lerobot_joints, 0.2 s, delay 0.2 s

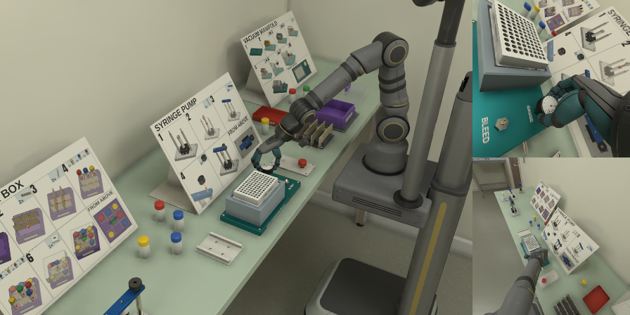R joints -20 5 28 122 -26 20 34, 355 311 64, -2 0 -100, 81 58 -1, 36, tips 12 16 104, 18 63 105, 3 65 105. Torso joints 529. Base. Camera -202 1471 974, 41 -72 -56, -87 -50 -1
{"j1.pos": -19.7, "j2.pos": 4.5, "j3.pos": 28.4, "j4.pos": 122.0, "j5.pos": -25.8, "j6.pos": 20.0, "j7.pos": 33.8, "grip.pos": 44, "thumb_x.pos": 12.4, "thumb_y.pos": 16.0, "thumb_z.pos": 104.1, "index_x.pos": 17.9, "index_y.pos": 63.4, "index_z.pos": 105.2, "middle_x.pos": 3.1, "middle_y.pos": 64.7, "middle_z.pos": 105.0, "t1.pos": 529.3, "forward.pos": 0.0, "left.pos": 0.0, "turn_left.pos": 0.0}

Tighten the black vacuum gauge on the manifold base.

{"j1.pos": -43.5, "j2.pos": 13.6, "j3.pos": 16.6, "j4.pos": 110.8, "j5.pos": -50.2, "j6.pos": 53.1, "j7.pos": 99.0, "grip.pos": 26, "thumb_x.pos": 14.4, "thumb_y.pos": 25.1, "thumb_z.pos": 103.1, "index_x.pos": 17.6, "index_y.pos": 55.1, "index_z.pos": 104.1, "middle_x.pos": 3.2, "middle_y.pos": 58.8, "middle_z.pos": 104.1, "t1.pos": 529.6, "forward.pos": 0.0, "left.pos": -0.2, "turn_left.pos": 0.0}
